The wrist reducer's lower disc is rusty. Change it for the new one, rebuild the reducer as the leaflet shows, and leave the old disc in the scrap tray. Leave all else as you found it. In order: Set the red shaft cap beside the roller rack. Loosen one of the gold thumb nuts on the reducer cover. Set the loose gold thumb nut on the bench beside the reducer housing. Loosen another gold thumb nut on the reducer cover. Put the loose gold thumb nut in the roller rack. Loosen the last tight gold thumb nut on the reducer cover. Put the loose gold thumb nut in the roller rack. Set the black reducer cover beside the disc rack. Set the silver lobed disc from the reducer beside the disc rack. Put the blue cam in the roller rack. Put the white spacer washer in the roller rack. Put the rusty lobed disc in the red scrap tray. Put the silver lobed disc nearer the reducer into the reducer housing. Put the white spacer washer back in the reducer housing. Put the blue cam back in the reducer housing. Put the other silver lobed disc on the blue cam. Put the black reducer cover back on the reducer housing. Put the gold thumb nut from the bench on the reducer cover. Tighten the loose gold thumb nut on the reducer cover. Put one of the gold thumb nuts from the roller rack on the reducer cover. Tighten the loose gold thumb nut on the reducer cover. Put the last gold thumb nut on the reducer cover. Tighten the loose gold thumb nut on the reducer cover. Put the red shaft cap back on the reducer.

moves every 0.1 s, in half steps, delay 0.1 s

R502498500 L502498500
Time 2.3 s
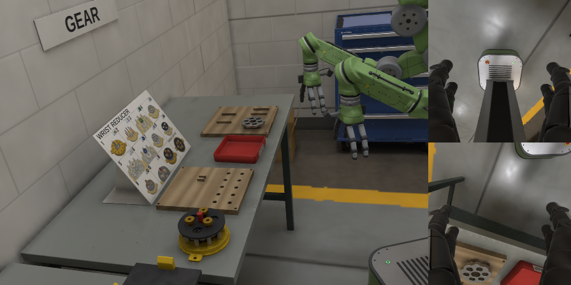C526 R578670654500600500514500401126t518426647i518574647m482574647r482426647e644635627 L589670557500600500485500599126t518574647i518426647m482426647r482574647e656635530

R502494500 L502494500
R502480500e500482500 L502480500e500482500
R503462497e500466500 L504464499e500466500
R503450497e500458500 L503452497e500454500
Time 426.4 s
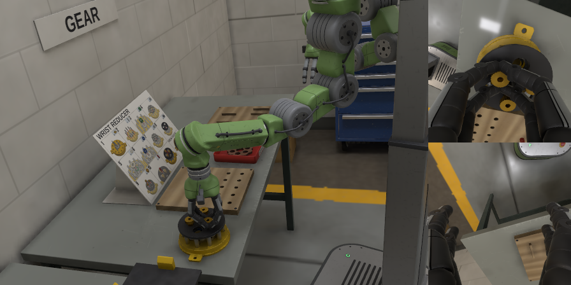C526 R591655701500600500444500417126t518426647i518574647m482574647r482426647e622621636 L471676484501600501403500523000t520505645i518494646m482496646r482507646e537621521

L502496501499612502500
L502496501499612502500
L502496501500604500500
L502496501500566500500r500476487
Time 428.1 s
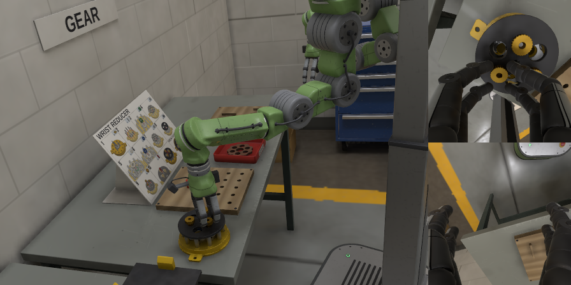C526 R591655701500600500444500417126t518426647i518574647m482574647r482426647e622621636 L471673484500600500471500596017t519516647i518483647m482483647r482516647e538616521

L502498501
hold
L501496502t500502500i500499500m500498500r500502500
L499482510500492500500m500498500
L495470526500480500500
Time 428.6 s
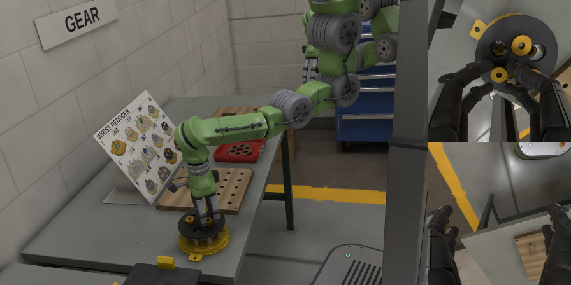C526 R591655701500600500444500417126t518426647i518574647m482574647r482426647e622621636 L470671485500600500468500595019t519517647i518483647m482483647r482517647e537616522

L485472558500454500500i500499500
L475480588500430500500
L471490602500420500500
L471496604500418500500
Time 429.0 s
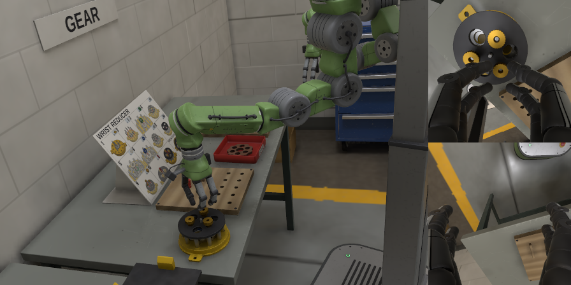C526 R591655701500600500444500417126t518426647i518574647m482574647r482426647e622621636 L465667502500600499429500571020t519518647i518482647m482482647r482518647e536617528

L471498604502418501500
L471498602502418501500
L472498600502418501500
L471498602502418501500
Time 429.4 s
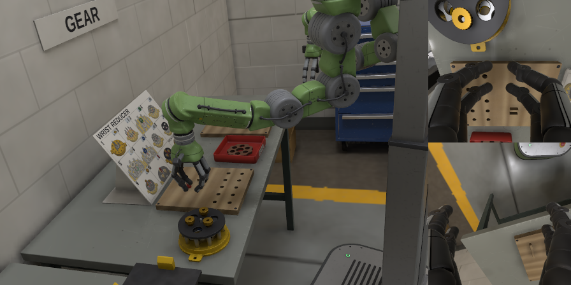C526 R591655701500600500444500417126t518426647i518574647m482574647r482426647e622621636 L458667525500600500401500515020t519518647i518482647m482482647r482518647e533621536

L471498602500418500500
L471500602499418502500
L471504602501418502500
L473512596502422501500
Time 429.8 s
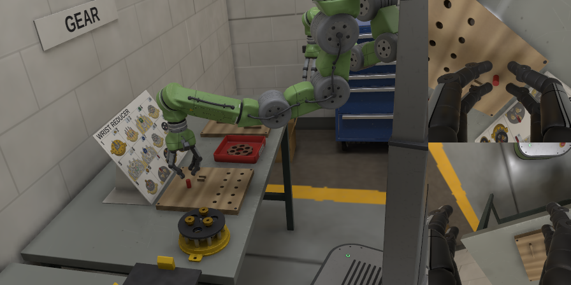C526 R591655701500600500444500417126t518426647i518574647m482574647r482426647e622621636 L451668547500600499411500455020t519518647i518482647m482482647r482518647e526624544

L480532569502444501500
L490548539501468502500
L496534515501484502500
L501512502
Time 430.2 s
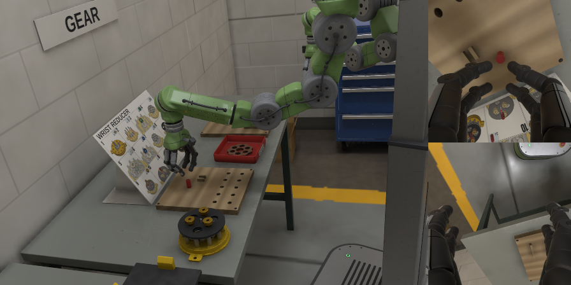C526 R591655701500600500444500417126t518426647i518574647m482574647r482426647e622621636 L448675558501600499428500431020t519518647i518482647m482482647r482518647e523627548

L503500497
hold
hold
hold
hold
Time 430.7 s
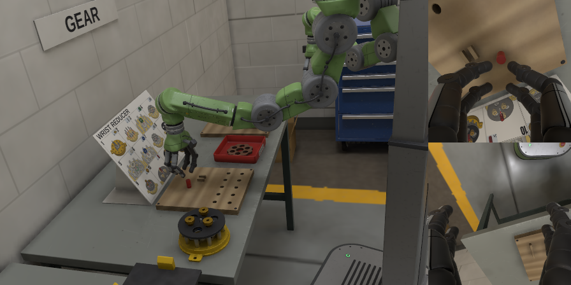C526 R591655701500600500444500417126t518426647i518574647m482574647r482426647e622621636 L448676558500600500428500430020t519518647i518482647m482482647r482518647e523628548

L501500498
hold
L502498499
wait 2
L502518499
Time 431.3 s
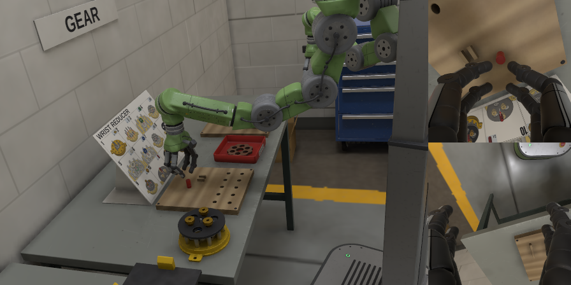C526 R591655701500600500444500417126t518426647i518574647m482574647r482426647e622621636 L448676558500600500428500430020t519518647i518482647m482482647r482518647e523628548

L501536498e500522500
L501534498
L502522499
L502510501
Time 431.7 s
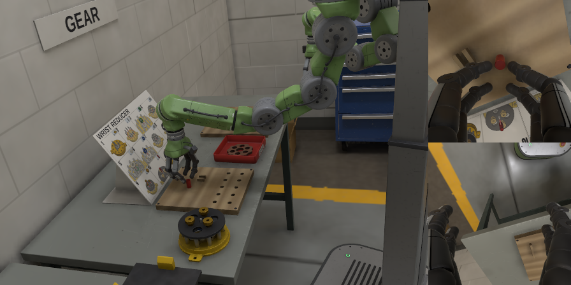C526 R591655701500600500444500417126t518426647i518574647m482574647r482426647e622621636 L448682558500600500428500430020t519518647i518482647m482482647r482518647e523631548

hold
hold
hold
hold
Lt500497500i500503500m500503500r500497500
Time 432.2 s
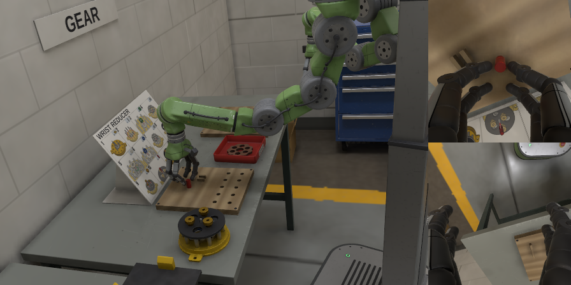C526 R591655701500600500444500417126t518426647i518574647m482574647r482426647e622621636 L448683558500600500428500430020t519518647i518482647m482482647r482518647e523632548

Lt500494500i500505500m500505500r500495500
Li500505500m500505500r500495500
Lt500494500i500505500m500505500r500495500
Lt500500499i500501500m500505500r500495500
Lm500505500r500495500
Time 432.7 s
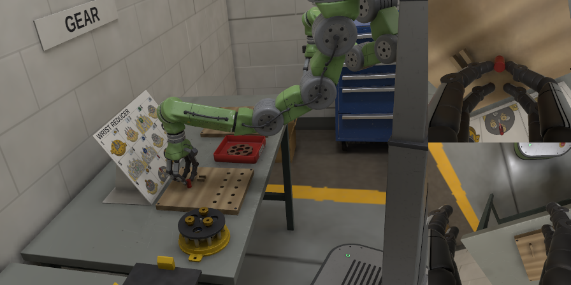C526 R591655701500600500444500417126t518426647i518574647m482574647r482426647e622621636 L448683558500600500428500430013t519514647i518485647m482487647r482513647e523632548

Lm500505500r500495500
Lm500505500r500495500
Li500503499m500501500r500499500
Lt500493497i500512495m500509495r500491495
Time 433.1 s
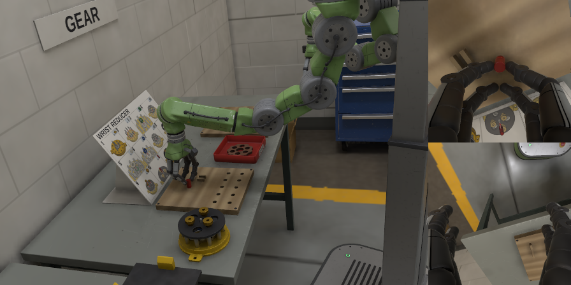C526 R591655701500600500444500417126t518426647i518574647m482574647r482426647e622621636 L448683558500600500428500430014t519515647i518485647m482492647r482507647e523632548

Lt500486494i500521490m500517490r500483490
Lt500482492i500525488m500523487r500477487
Lm500521488r500479488
hold
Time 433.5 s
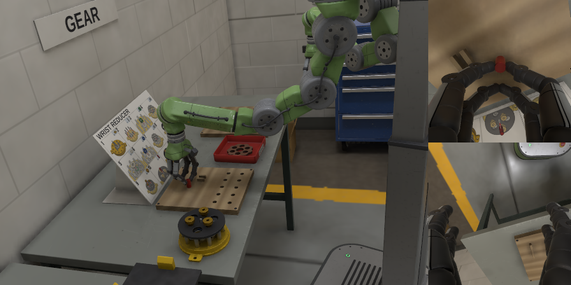C526 R591655701500600500444500417126t518426647i518574647m482574647r482426647e622621636 L448683558500600500428500430010t519513646i518487646m482495645r482505645e524632548

hold
L502478499
L502454499
L502428499
L504412493
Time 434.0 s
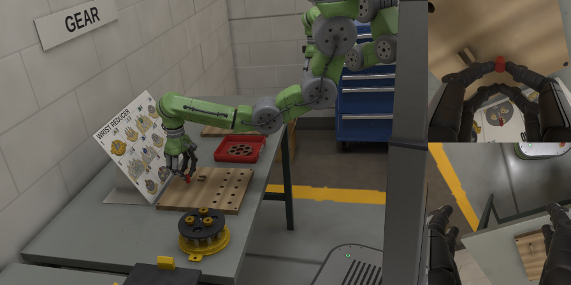C526 R591655701500600500444500417126t518426647i518574647m482574647r482426647e622621636 L448674558500600500428500430010t519513646i518487646m482495645r482505645e523629548

L510426463
L518454430
L522476409
L522490400
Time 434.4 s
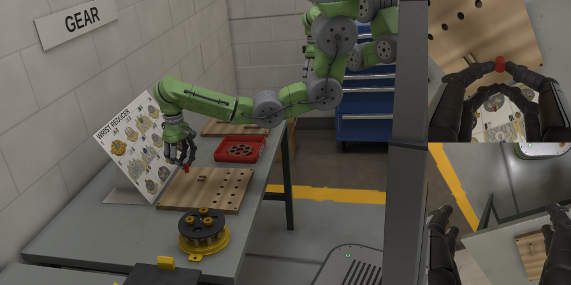C526 R591655701500600500444500417126t518426647i518574647m482574647r482426647e622621636 L450663548499600500428499430010t519513646i518487646m482495645r482505645e524624545

L524498401
L523500403
L523500403
L523498403
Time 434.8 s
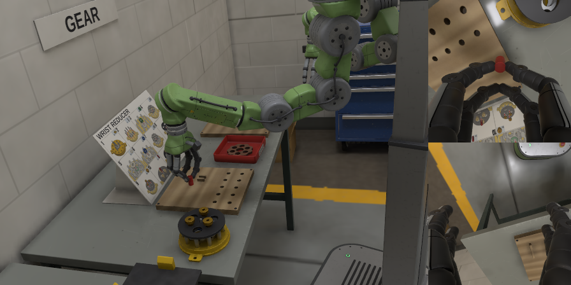C526 R591655701500600500444500417126t518426647i518574647m482574647r482426647e622621636 L455663523500600501428500430010t519513646i518487646m482495645r482505645e528623534

L523498403
L523500405
L523504405
L524512409
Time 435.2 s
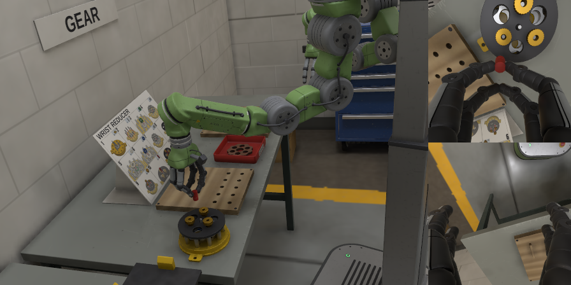C526 R591655701500600500444500417126t518426647i518574647m482574647r482426647e622621636 L460664501500600501428500430010t519513646i518487646m482495645r482505645e530623526

L516520438
L508524469
L505516489
hold
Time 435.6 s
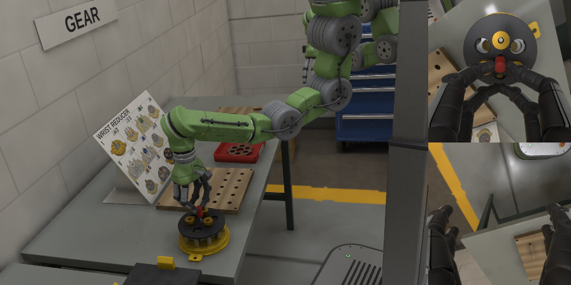C526 R591655701500600500444500417126t518426647i518574647m482574647r482426647e622621636 L462668492500600500428500430010t519513646i518487646m482495645r482505645e530624522

hold
hold
hold
hold
hold
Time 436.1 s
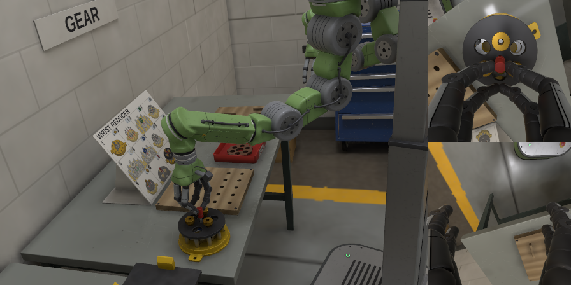C526 R591655701500600500444500417126t518426647i518574647m482574647r482426647e622621636 L462668492500600500428500430010t519513646i518487646m482495645r482505645e530625522

L503496503
hold
hold
hold
L502500499
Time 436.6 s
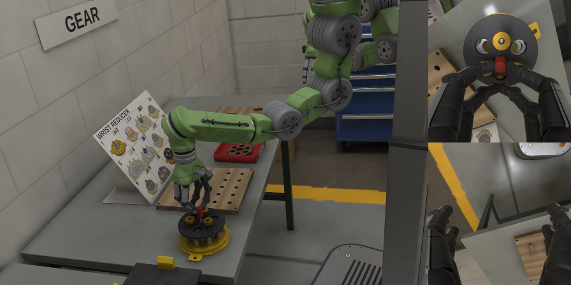C526 R591655701500600500444500417126t518426647i518574647m482574647r482426647e622621636 L462668493500600500428500430010t519513646i518487646m482495645r482505645e531625523

L501504498500498500500
L501506498
L502508501
L502508501
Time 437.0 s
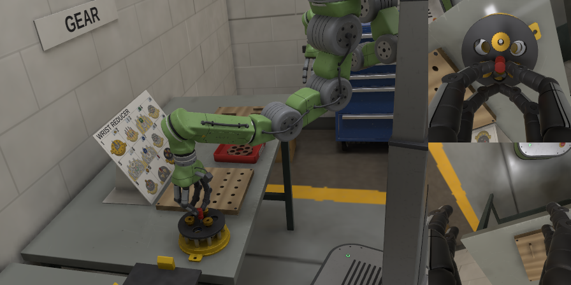C526 R591655701500600500444500417126t518426647i518574647m482574647r482426647e622621636 L462670492500600500429500430010t519513646i518487646m482495645r482505645e530625522

L504510501
L502510501
L502510501
L502508501
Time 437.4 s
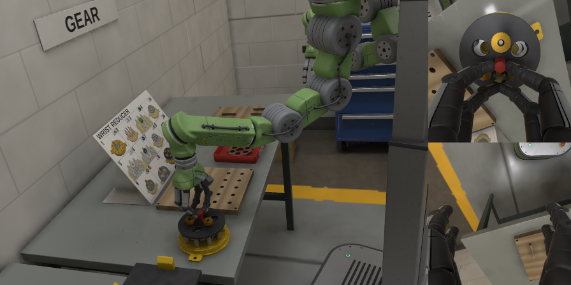C526 R591655701500600500444500417126t518426647i518574647m482574647r482426647e622621636 L462672492500600500429500430010t519513646i518487646m482495645r482505645e531626523

L504508501
L504510499t500483492i500523489
L504512499
hold
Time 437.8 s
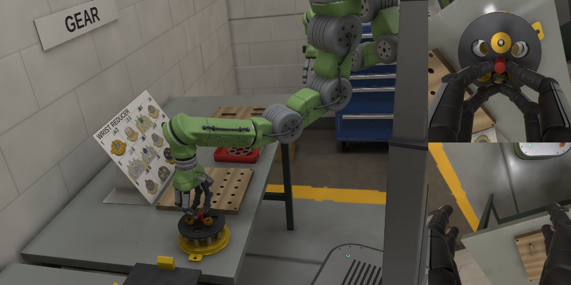C526 R592655701500600500444500417126t518426647i518574647m482574647r482426647e622621636 L462673492500600500429499430010t519513646i518487646m482495645r482505645e531627523

hold
L502504499502500499500
L502498499
L504494499
L504492499
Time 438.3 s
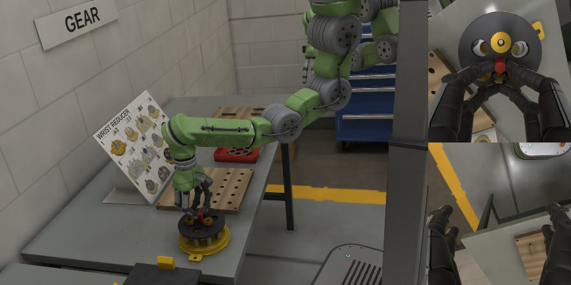C526 R591655701500600500444500417126t518426647i518574647m482574647r482426647e622621636 L462673492501600500429501430010t519513646i518487646m482495645r482505645e530627522

L504492499
hold
hold
L504492499t500491497i500512496m500511495r500489495
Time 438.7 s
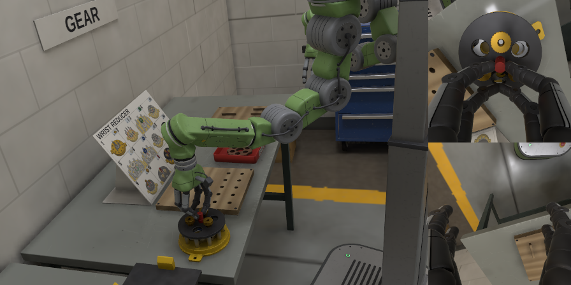C526 R591655701500600500444500417126t518426647i518574647m482574647r482426647e622621636 L462672492501600501429501430010t519513646i518487646m482495645r482505645e530627522

L504490499t500499500i500501500m500501500r500499500
Lt500501500i500499500m500499500r500501500
L504486499t500501499i500499499m500499499r500501499
L504470501t500502499i500498499m500498499r500502499
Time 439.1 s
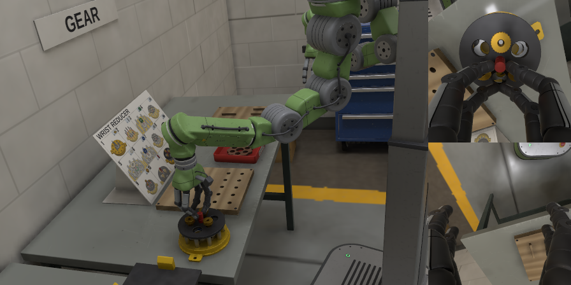C526 R591655701500600500444500417126t518426647i518574647m482574647r482426647e622621636 L462672492500600501429501430014t518515647i518485647m482493646r482507646e531626522

L502452501t500502500i500498500m500498500r500502500
L507434496500498500500t500509500i500492500m500487501r500513501
L520426487500494500500t500514500i500487500m500481501r500519501
L543440472500488500500t500518500i500482500m500477501r500523501
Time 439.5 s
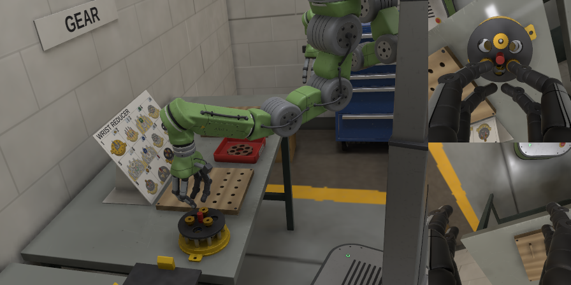C526 R591655701500600500444500417126t518426647i518574647m482574647r482426647e622621636 L464658491500600500430500428028t518523646i518479646m482483646r482517646e531619521

L565460457501482498500t500518500i500481500m500478500r500522500
L575478449501478498500t500518500i500480500m500479500r500521500
L578488446501478498500t500515500i500484500m500483500r500518500
L578494446501478498500t500508500
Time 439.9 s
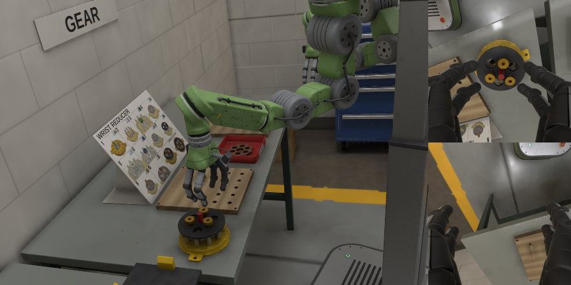C526 R591655701500600500444500417126t518426647i518574647m482574647r482426647e622621636 L478652480500600500442500419073t518545646i518457647m482458646r482542647e539616519

L578494446501478498500m500494500
L578494446501478498500
L578494448501478498500
L570494454501480498500
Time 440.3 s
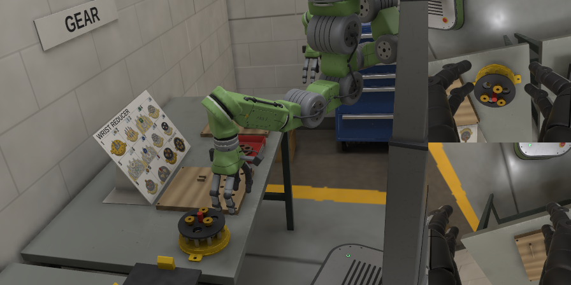C526 R591655701500600500444500417126t518426647i518574647m482574647r482426647e622621636 L495651469500600501456501410080t518548646i518452647m482452647r482548647e548615517

L560494462501484498500
L535496476498490499500
Le506484502
Le501482502
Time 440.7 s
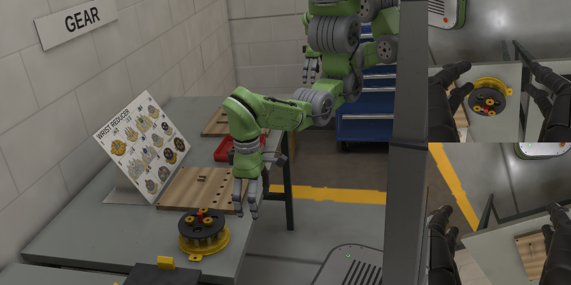C526 R591655701500600500444500417126t518426647i518574647m482574647r482426647e622621636 L503650463500600501464500407080t518548646i518452647m482452647r482548647e551614517

hold
L502498501
Le502486501
hold
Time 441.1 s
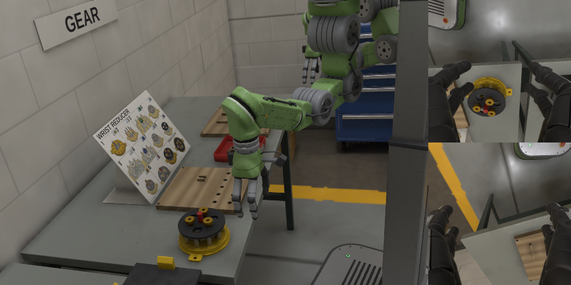C526 R591655701500600500444500417126t518426647i518574647m482574647r482426647e622621636 L503650463500600500464500407080t518548646i518452647m482452647r482548647e551613517

hold
L502498501500500500500
hold
hold
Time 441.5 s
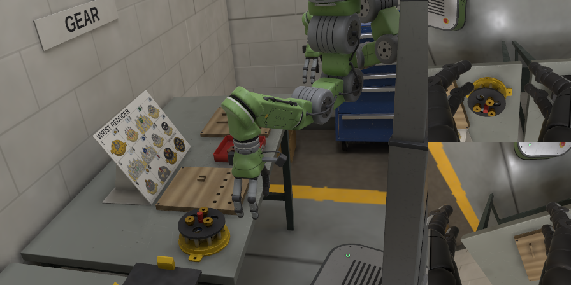C526 R591655701500600500444500417126t518426647i518574647m482574647r482426647e622621636 L503650463500600500464501407080t518548646i518452647m482452646r482548647e551613517

hold
hold
hold
hold
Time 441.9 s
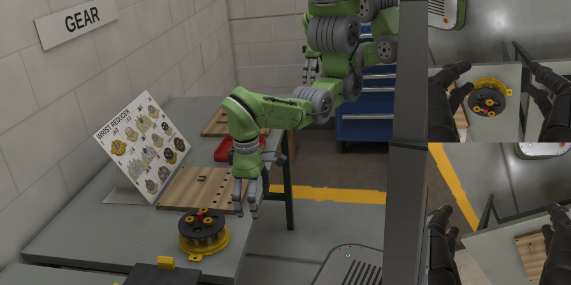C526 R591655701500600500444500417126t518426647i518574647m482574647r482426647e622621636 L503650463500600500464501407080t518548646i518452647m482452646r482548647e551613517

done
